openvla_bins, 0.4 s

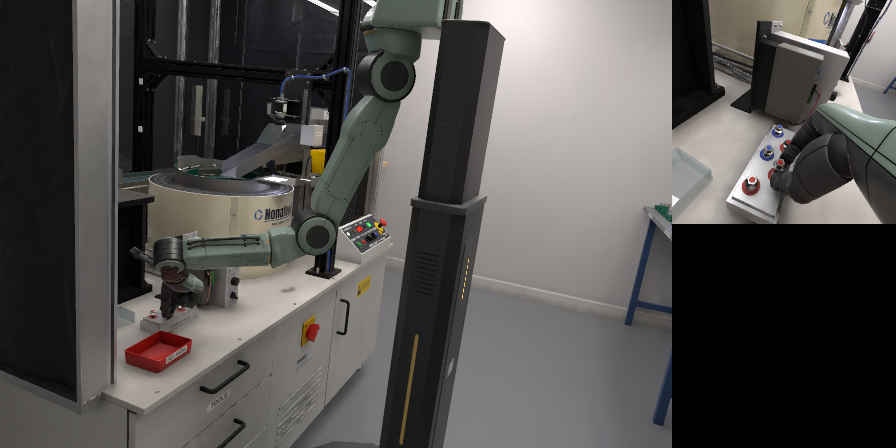R -447 231 1394, -41 84 36, 39 -20 90, 0, tips 20 44 149, 22 68 151, 8 53 80, -13 50 71. Base. Camera 638, 10 -97 -23

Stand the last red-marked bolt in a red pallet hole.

128 128 128 128 128 128 10 128 123 128 128 133 127 128 128 129 128 128 129 128 128 128
